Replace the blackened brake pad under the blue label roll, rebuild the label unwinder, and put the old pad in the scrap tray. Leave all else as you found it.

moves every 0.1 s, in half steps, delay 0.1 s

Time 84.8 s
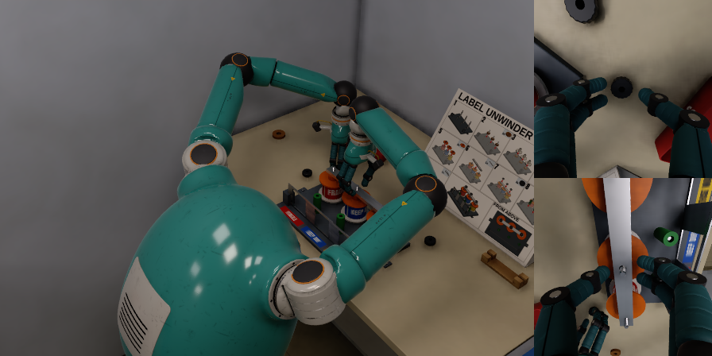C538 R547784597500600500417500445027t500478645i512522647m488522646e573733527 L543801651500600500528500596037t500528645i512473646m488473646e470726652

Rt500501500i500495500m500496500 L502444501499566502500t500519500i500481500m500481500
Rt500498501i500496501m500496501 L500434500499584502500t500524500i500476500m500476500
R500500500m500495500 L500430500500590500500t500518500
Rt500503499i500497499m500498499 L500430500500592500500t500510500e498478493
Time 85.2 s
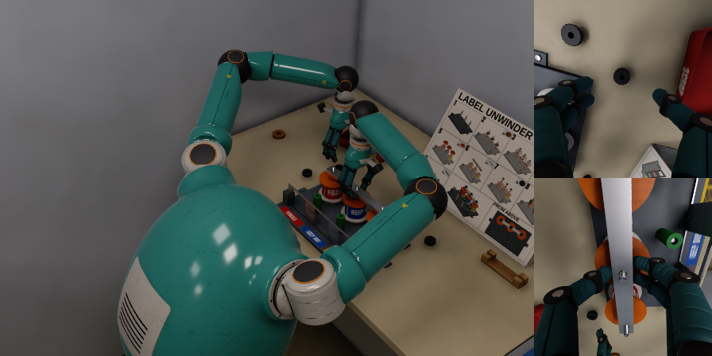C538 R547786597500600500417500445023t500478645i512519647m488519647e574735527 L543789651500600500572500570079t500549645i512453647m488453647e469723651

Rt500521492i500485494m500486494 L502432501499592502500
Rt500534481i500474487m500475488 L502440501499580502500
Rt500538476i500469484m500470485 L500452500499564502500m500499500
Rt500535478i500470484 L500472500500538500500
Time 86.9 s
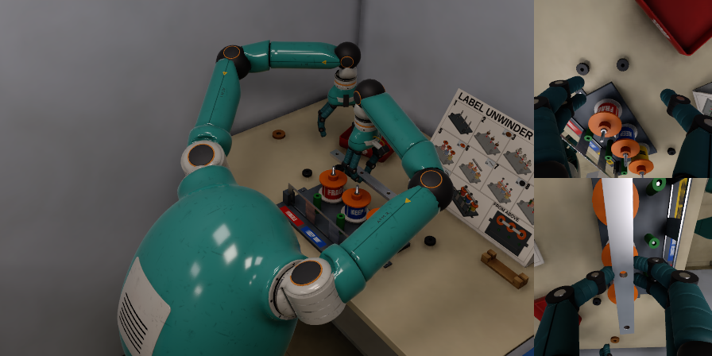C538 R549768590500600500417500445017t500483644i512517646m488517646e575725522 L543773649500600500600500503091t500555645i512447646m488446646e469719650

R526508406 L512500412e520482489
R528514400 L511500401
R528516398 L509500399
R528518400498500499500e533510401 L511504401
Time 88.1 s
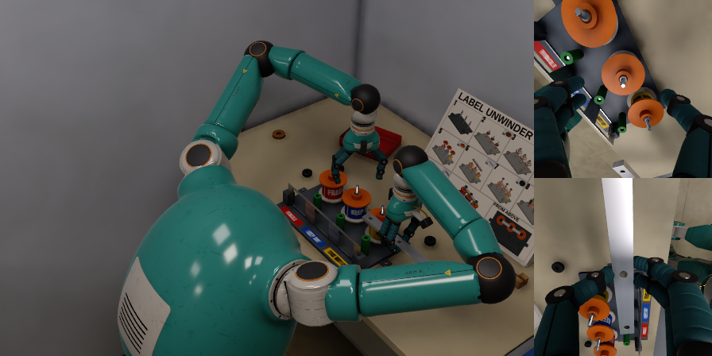C538 R565775536500600501417500444017t500483644i512517646m488517646e591731467 L549773598500600501600500503091t500555645i512447646m488446646e487711639

L500500500500502500500
L500500500
L500516500
L502542501
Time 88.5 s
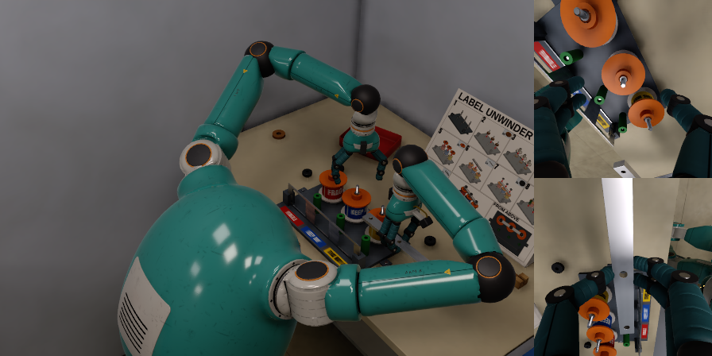C538 R565775536500600500417500445017t500483644i512517646m488517646e591731467 L549774598500600501600500502091t500555645i512447646m488446646e488711639

L501568498
L501588498
L500586500e515532506
L498572499498500499500t500498500i500502500m500502500e511526505
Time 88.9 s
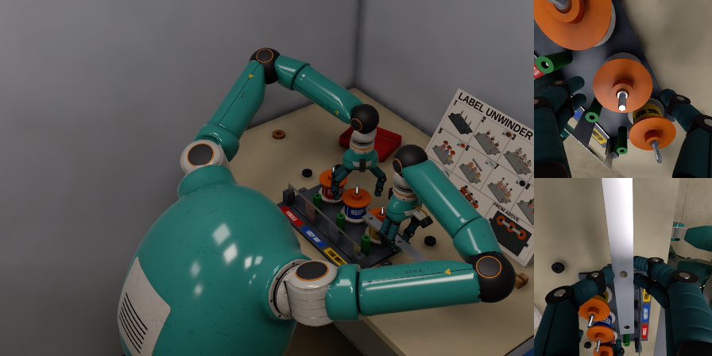C538 R565775536500600500417500445017t500483644i512517646m488517646e591731467 L549790597499600501600501502091t500555645i512447646m488446646e490717641

L498552499t500489500i500510500m500510500
L498536499t500488500i500512500m500512500
L498522499t500490500i500512500m500512500
L500508500t500495500i500512500m500512500
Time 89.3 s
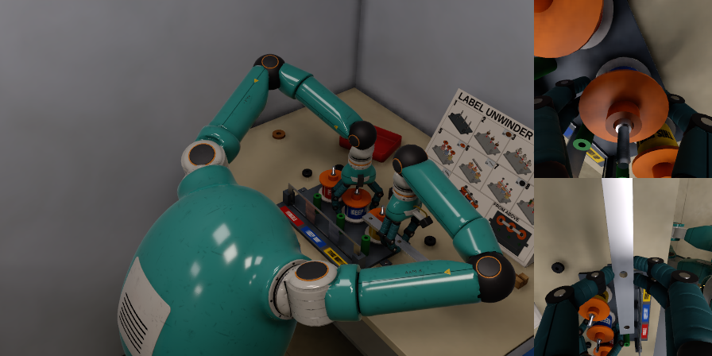C538 R565775536500600500417500445017t500483644i512517646m488517646e591731467 L549800597500600500600500502072t500545645i512456646m488456646e492722642

Lt500496500i500512500m500512500
Lt500496500i500505500m500505500
Lt500490500i500505500m500505500
Lt500493499i500505499m500505499
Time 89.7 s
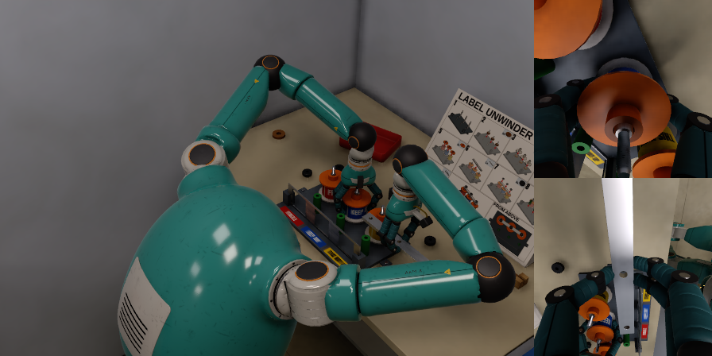C538 R565775536500600500417500445017t500483644i512517646m488517646e591731467 L549801597500600500600500502056t500540645i512466647m488466647e493722642

Lt500479495i500518496m500518496
Lt500465487i500530491m500529491
Lt500462485i500532489m500530490
Lt500464486i500530490m500528491
L500486500t500470490i500526492m500524493
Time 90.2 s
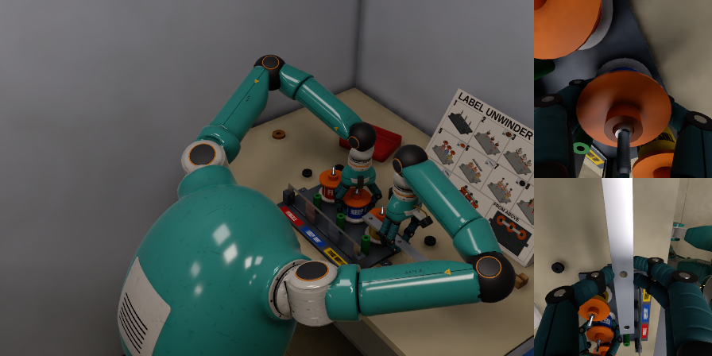C538 R565775536500600500417500445017t500483644i512517646m488517646e591731467 L549801597500600500600500502048t500535645i512469646m488470646e493722642

L500468500t500473492i500523494m500521494
L502440501t500476494i500521495m500519496
L501414502t500477494i500520495m500518496
L502400501t500478495i500520495m500517496e482456489
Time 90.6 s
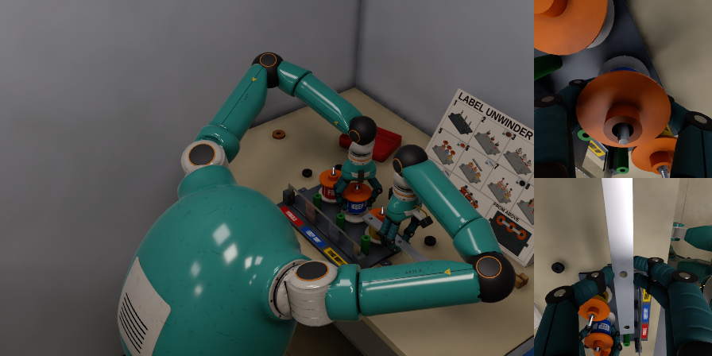C538 R565775536500600500417500445017t500483644i512517646m488517646e591731467 L549794597500600500600500502048t500535645i512469646m488470646e491720642

L502398501t500479495i500519496e485456486
L509412505m500516496e492464485
L519440514502502501500t500480495i500518496e504480487
L535474522502510501500
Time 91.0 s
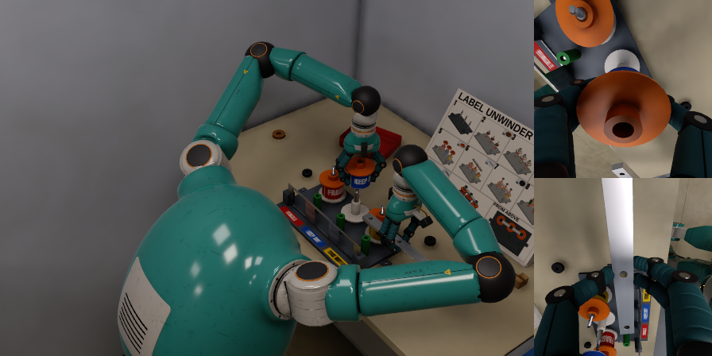C538 R565775536500600500417500445017t500483644i512517646m488517646e591731467 L550773598500600500600500502049t500535645i512469647m488470646e488711639

R500500500 L551502533500518500500t500481496i500517496m500515497
Rt500532482m500469484 L565526543500522500500
L574544549500524500500
L570560546500524500500
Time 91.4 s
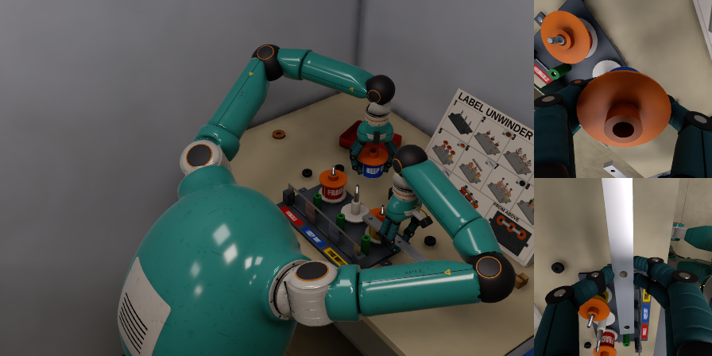C538 R565775536500600500417500445017t500483644i512517646m488517646e591731467 L560772605500600500600500490049t500536645i512469647m488470647e493714637

L560570539500520500500t500481496i500516496m500514497
L539584525501512498500
L519596514e518540503
L507594506501502498500
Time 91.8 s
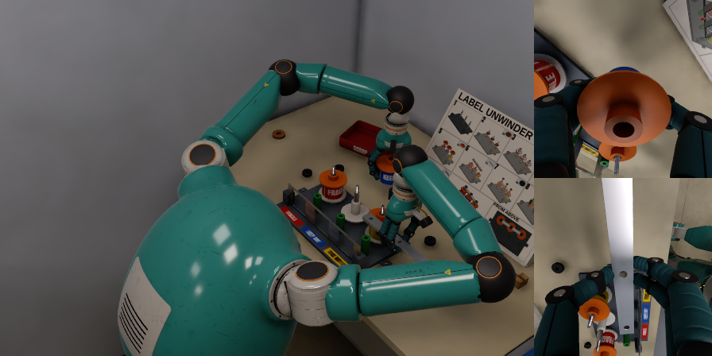C538 R565775536500600500417500445017t500483644i512517646m488517646e591731467 L573787613499600499597501477049t500536645i512469647m488470647e502724636

L500580500
L499560498
L500538500t500483497i500514497m500512497
L500520500t500492499i500506499m500506499
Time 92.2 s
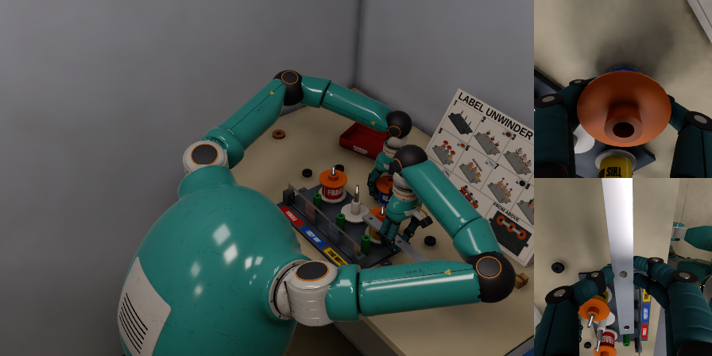C538 R565775536500600500417500445017t500483644i512517646m488517646e591731467 L574804614500600500597500476049t500536645i512469647m488470647e504732636

Lt500501500i500499500m500499500
Lt500502500i500498500m500498500
Lt500503500i500497500m500497500
Lt500503500i500496500m500496500
Lt500509500i500489500m500488500
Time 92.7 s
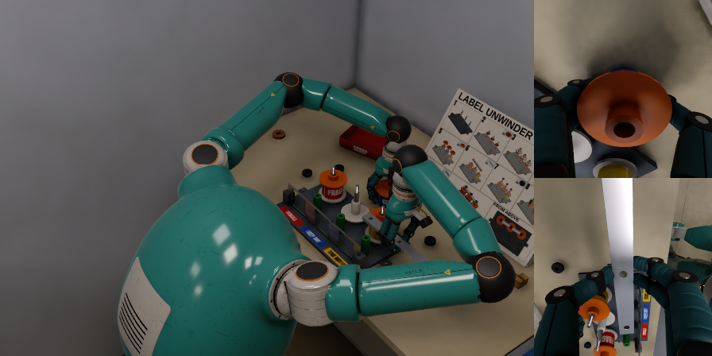C538 R565775536500600500417500445017t500483644i512517646m488517646e591731467 L574807614500600500597500476054t500538645i512467647m488468647e505733637

Lt500516500i500482500m500481500
Lt500513500i500484500m500483500
hold
hold
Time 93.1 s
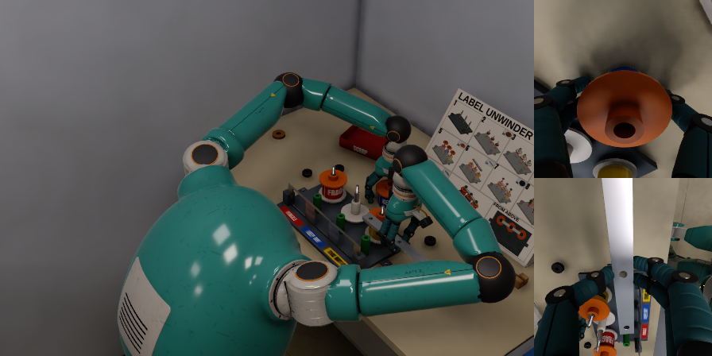C538 R565775536500600500417500445017t500483644i512517646m488517646e591731467 L574807614500600500597500476083t500552646i512451647m488452647e505733637

L500476500
L500450500
L500424500
L500410500
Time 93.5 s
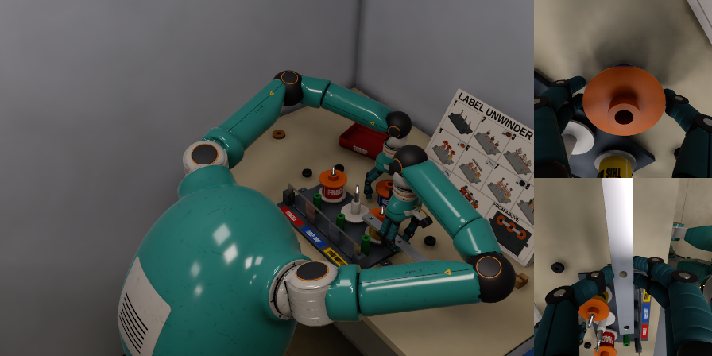C538 R565775536500600500417500445017t500483644i512517646m488517646e591731467 L574802614500600500597500476089t500554645i512448647m488448647e504730637

L497402497
L491406493e488454490
L479420486500498500500e481454495
L467438478500494500500t500493500i500504500m500504500
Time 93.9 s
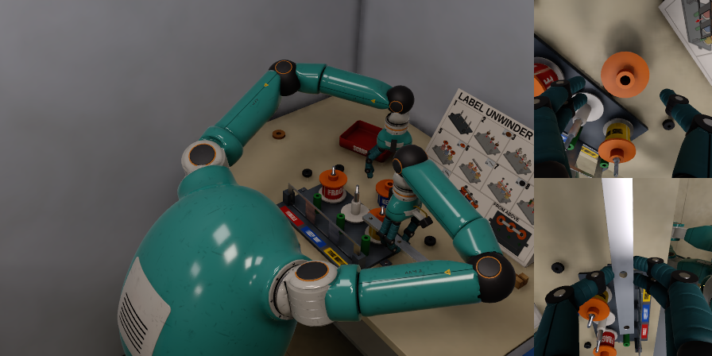C538 R565775536500600500417500445017t500483644i512517646m488517646e591731467 L573782613500600500597500476089t500554645i512448647m488448647e501721635

L450460470500486500500t500485500i500511500m500511500
L438480460499476502500i500511500m500512500
L428500453499474502500t500492500i500511500m500512500
L428512451500476500500i500512500m500512500
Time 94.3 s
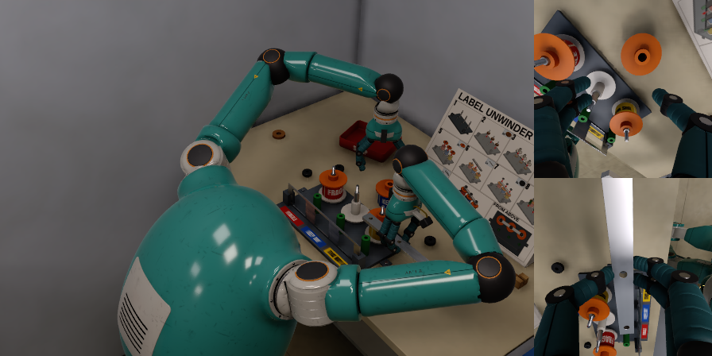C538 R565775536500600500417500445017t500483644i512517646m488517646e591731467 L562772606500600500599500486069t500542646i512456647m488456647e494714637

L440516461500480500500t500498500i500512500m500512500
L459512474499486502500t500492500i500512500m500512500
L481506486t500488500i500505500m500505500e494494500
L493502496t500492500m500501500e496494499
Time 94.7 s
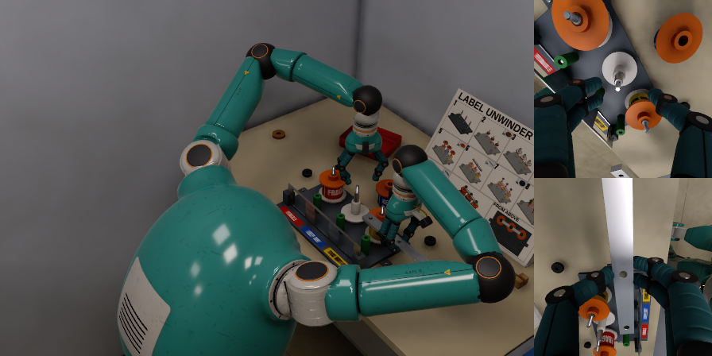C538 R565775536500600500417500445017t500483644i512517646m488517646e591731467 L550775598500600500600500501052t500538646i512469647m488469647e488713640

Lt500490498i500510498m500510498
Lt500497500i500503500m500503500
L502504499t500490497i500508498m500508498
L501520498t500501501i500498501m500497501
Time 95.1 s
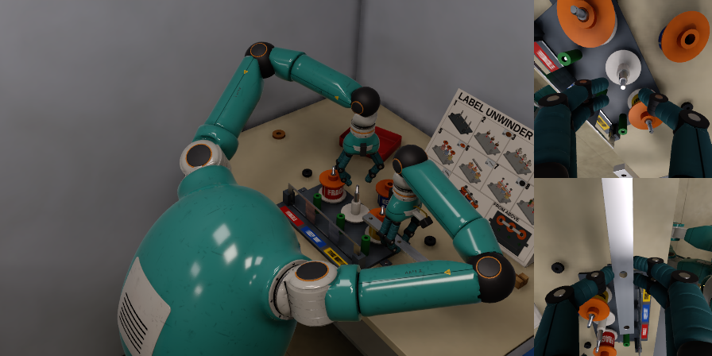C538 R565775536500600500417500445017t500483644i512517646m488517646e591731467 L549775598500600500600500501033t500527645i512476646m488477646e488712640

L501538498
L498558499m500496501
L498568499i500498500
L500560500
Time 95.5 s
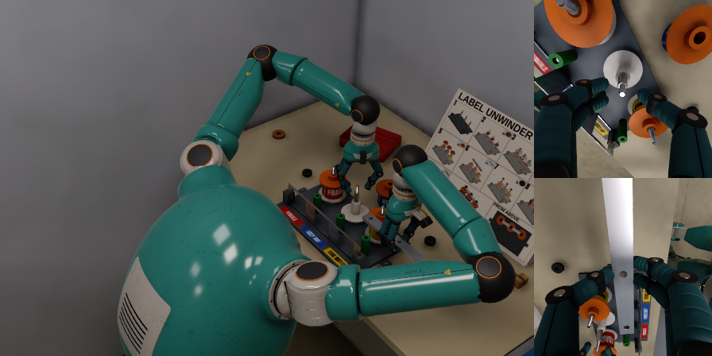C538 R565775536500600500417500445017t500483644i512517646m488517646e591731467 L549783597500600500600500501035t500527645i512475647m488474647e489715640

L500546500t500496500i500505500m500505500
L500534500t500488500i500512500m500512500e503510503
L498526499t500488500i500512500m500512500e504504499
Lt500489496i500508497m500509497
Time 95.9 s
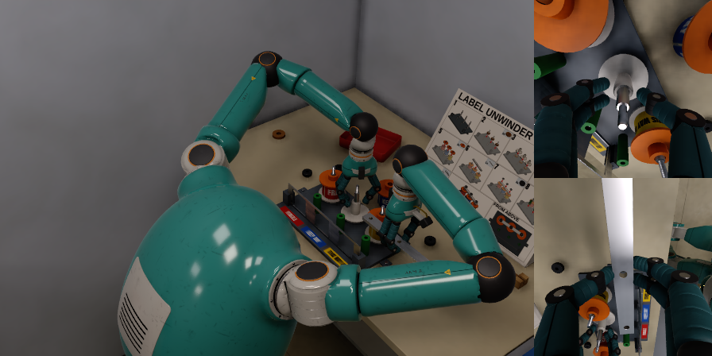C538 R565775536500600500417500444017t500483644i512517646m488517646e591731467 L549794597500600500600500501027t500523646i512478647m488478647e491720641

L498504499t500476488i500518492m500518492
Lt500465477i500528485m500526486
Lt500464477i500529485m500526487
L498498499t500463475i500530484m500526486
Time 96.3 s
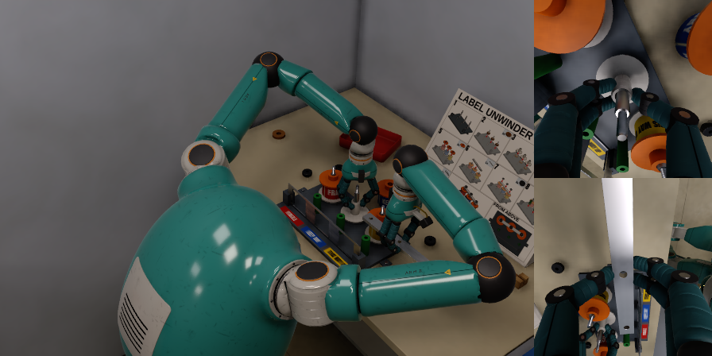C538 R565775536500600500417500445017t500483644i512517646m488517646e591731467 L549795597500600500600500501013t500516644i512484646m488487645e492720641

Rt500532483i500469483m500469483 L498482501i500531484
L498460501
L499432502
L499408502
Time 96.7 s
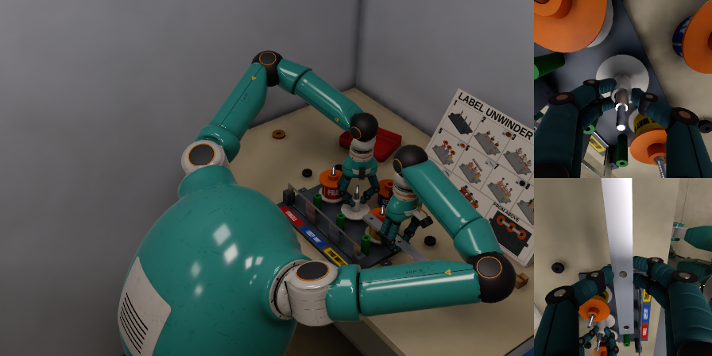C538 R565775536500600500417500445017t500482644i512516646m488516645e591731467 L549792597500600500600500501012t500515644i512484645m488488645e491718641

L499394502t500466478i500530485m500525487
L501396502t500471483i500526487m500521490e483458487
L504414509t500475487i500524489m500518492e487464486
L507436521
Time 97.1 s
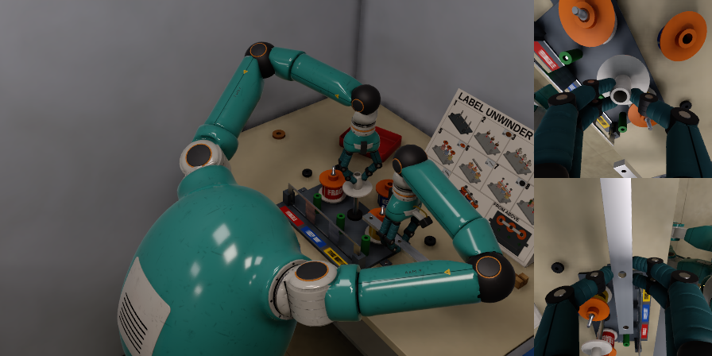C538 R565775536500600500417500445017t500482644i512516645m488516645e591731467 L549771597500600500600500501012t500515643i512484646m488487645e487711639

L512468539
L516496554
L520526572
Rt500534481i500470484m500470484 L524542585
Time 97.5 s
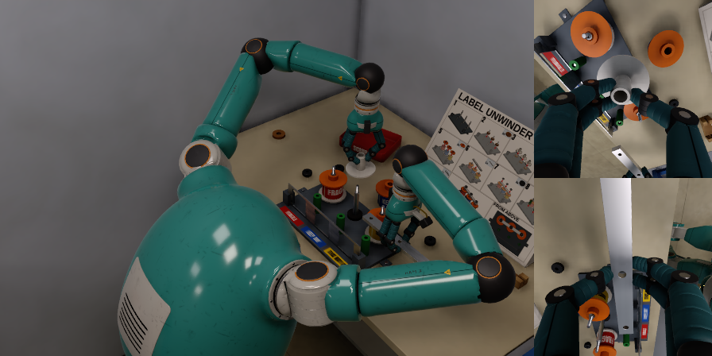C538 R565775536500600500417500445017t500482645i512516645m488516645e591731467 L551763605500600500600500501013t500515643i512484646m488487645e485709639

L526552592
L525552590t500473485i500525488m500519491
L524554585
L522560579t500471484i500527487m500521490
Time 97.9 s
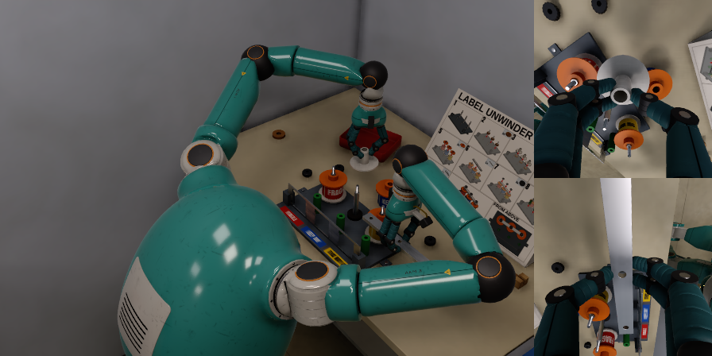C538 R565775536500600500417500445017t500482644i512516645m488516645e591731467 L557773624500600499600501501013t500515643i512484646m488487645e485717643

L515574558t500473486i500525488m500519491e508530508
L510584538t500469482i500528485m500522489
L506582516t500466479i500531483m500525487
L501572504t500465477i500533482m500527486
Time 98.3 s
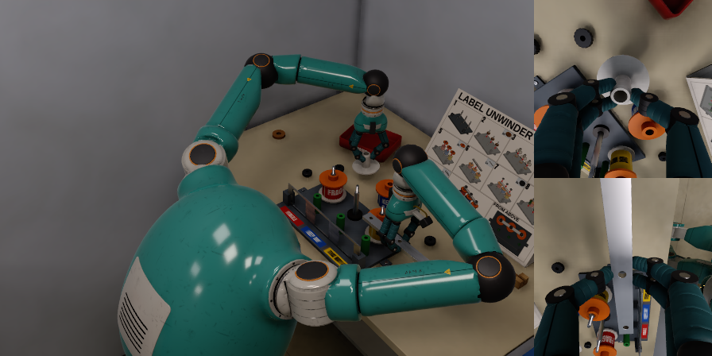C538 R565775536500600500417500445017t500482644i512516645m488516645e591731467 L561788638500600500600500501012t500515643i512484646m488487645e487724645

L499552498t500467479i500531483m500525487
L499532498t500471484i500527486m500521490
L500514500t500475487i500524488m500518492
L500504500
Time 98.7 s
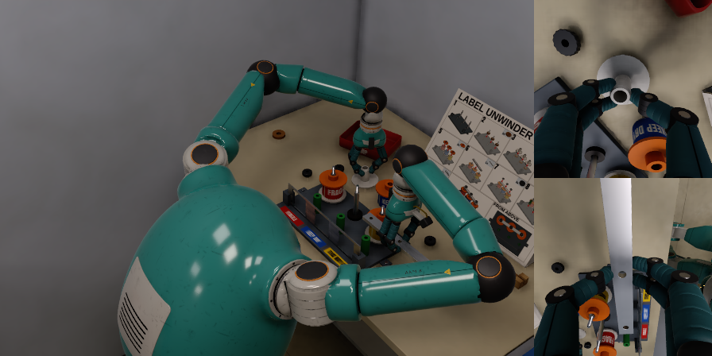C538 R565775536500600500417500445017t500482644i512516645m488516645e591731467 L561800638500600500600500501012t500515643i512484646m488487645e488729647

Lt500471484i500527487m500521490
Lt500467480i500530484m500524488
L498502499498500499500t500471483i500525488m500521490
Lt500480491i500514495m500511496
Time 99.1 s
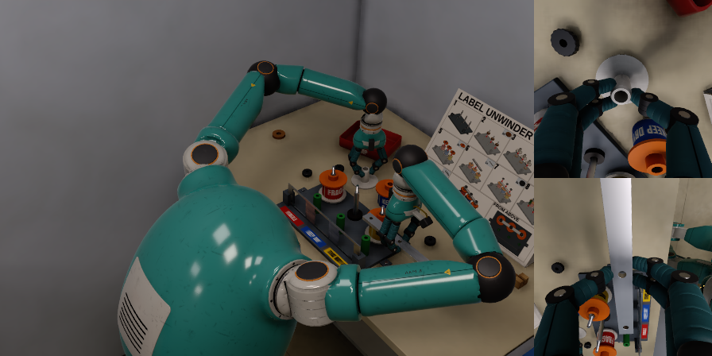C538 R565775536500600500417500445017t500482644i512516645m488516645e591731467 L561801638500600500600500501012t500515644i512484645m488487645e488729647

Lt500501504i500496503m500490505
Lt500536508i500468507m500462507
Lt500556502i500454503m500444501
Lt500549498i500459499m500453497
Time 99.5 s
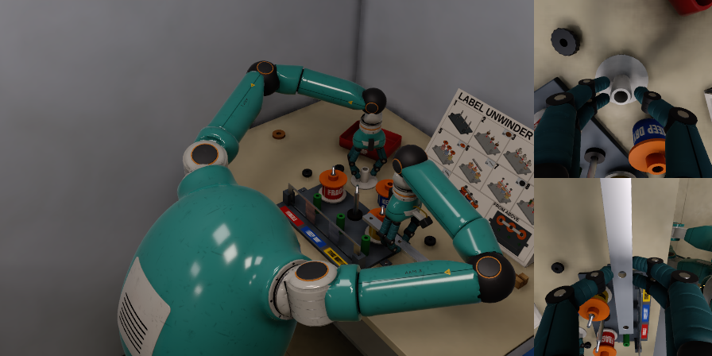C538 R565775536500600500417500445017t500482644i512516645m488516645e591731467 L561801638500600499600500501049t500533651i512467652m488466652e488729647

Lt500530494i500474496m500472495
Lt500512496i500482495m500487496
Lt500505498i500488497m500494498
L502494501t500498499i500499498m500502499
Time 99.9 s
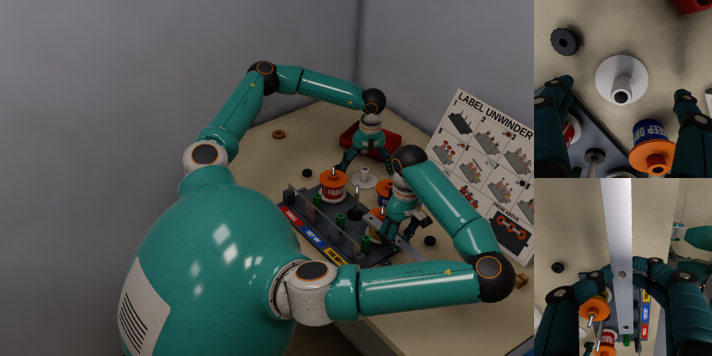C538 R565775536500600500417500445017t500482644i512516645m488516645e591731467 L561801638500600499600500501126t500574646i512431648m488428647e488730647

L502470501t500489499i500510499m500512500
L500442500t500488500
L500416500t500489499i500510499m500511499
L499404496502504501500t500493500i500511500m500511500
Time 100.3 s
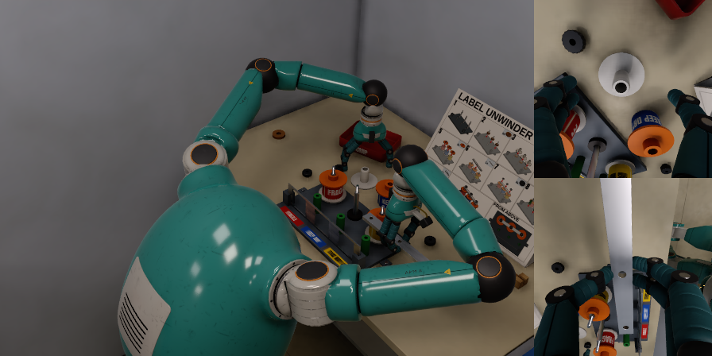C538 R565775536500600500417500445017t500482644i512516645m488516645e591731467 L561792638500600499600500501107t500563646i512439647m488438647e487727646

L497414482504518501500t500494500i500512500m500511500e498456485
L493436471506538502500t500495500i500512500m500512500
L492458461510566501500t500494500i500512496m500512497
L489474458515588498500t500493499i500512491m500512492
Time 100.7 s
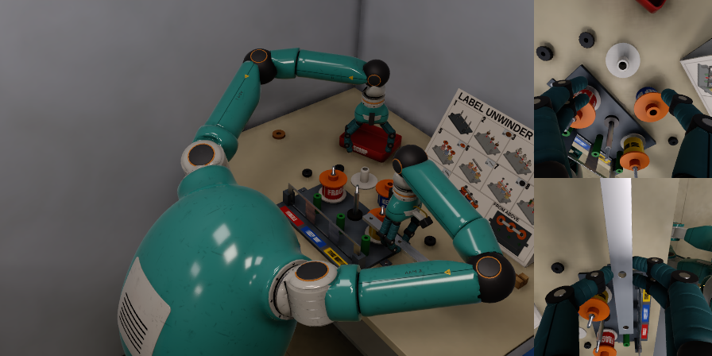C538 R565775536500600500417500445017t500482644i512516645m488516645e591731467 L560776634500600503598500481086t500555646i512452646m488452647e486719644

Ri500471485 L487482451516598496500t500492500i500513485m500513486
L486488446514600494500t500491497i500505493m500506491
L485492442513600489500t500491494i500504493m500503493e471492509
L484492444510600488500t500491491m500502496e466494511
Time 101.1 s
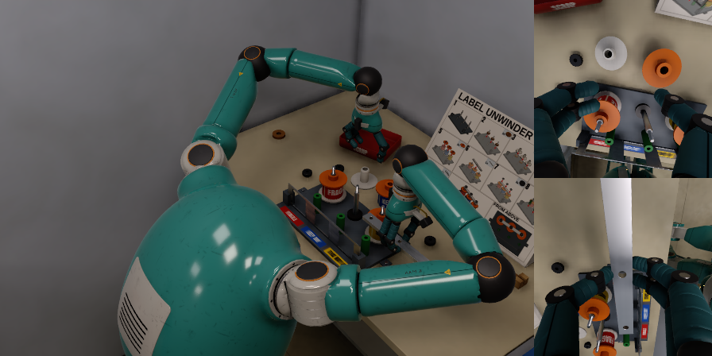C538 R565775536500600500417500445017t500482644i512516645m488516645e591731467 L557772623511599512560503420062t500545644i512466634m488466634e483717644

L484490444506600487500t500491490
L484490446504600485500t500495493
L484492446500600484500t500497495
L485492448498600483500t500498496e462516517
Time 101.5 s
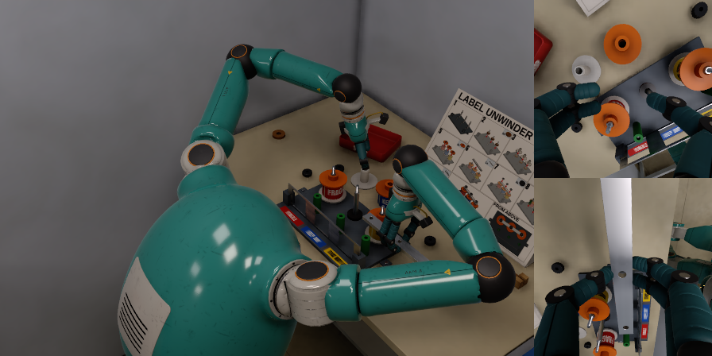C538 R565775536500600500417500445017t500482644i512516645m488516645e591731467 L554770610528596503489506401050t500535633i512468631m488468631e475717648

L486496453495600482500t500497501i500503499m500503499e467522516
L487502457492598483500t500501502i500500499m500500499e475526514
L491512464491582487500t500499500i500501500m500501500
L494522469492562492500t500500497i500499500m500499500
